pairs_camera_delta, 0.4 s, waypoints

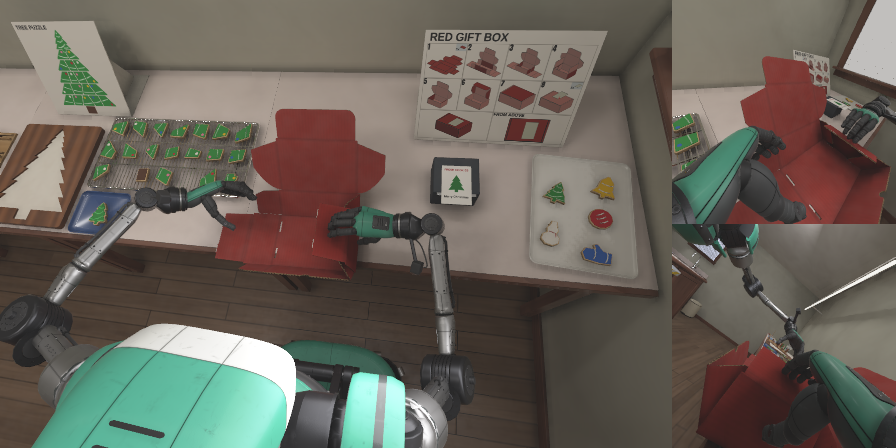R 28 34 937, -54 24 80, -83 -29 -48, 76, tips 15 1 124, 21 92 126, 4 92 125, -12 93 121, -27 92 108. L -247 -34 952, 74 56 37, -50 83 -26, 79, tips 15 0 124, 21 -94 126, 4 -94 125, -12 -95 122, -27 -94 107. Base. Camera 1764, -12 -37 -92

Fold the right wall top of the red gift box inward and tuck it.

R: position x=+0 y=+0 z=+1 rotation rx=-0.1 ry=+0.2 rz=+0.0 grip=-1 thumb thumb_x=+0 thumb_y=+0 thumb_z=+0 index index_x=+0 index_y=+0 index_z=+0 middle middle_x=+0 middle_y=-1 middle_z=+1 ring ring_x=+0 ring_y=+1 ring_z=+0 little little_x=+0 little_y=+2 little_z=-1 | L: position x=-18 y=-21 z=+0 rotation rx=-10.3 ry=+0.2 rz=-11.5 grip=+1 thumb thumb_x=+0 thumb_y=-1 thumb_z=+0 index index_x=+0 index_y=-1 index_z=+0 middle middle_x=+0 middle_y=+0 middle_z=+0 ring ring_x=+0 ring_y=+0 ring_z=+0 little little_x=+0 little_y=-1 little_z=+0 | base forward=+0 left=+0 turn_left=+0.0
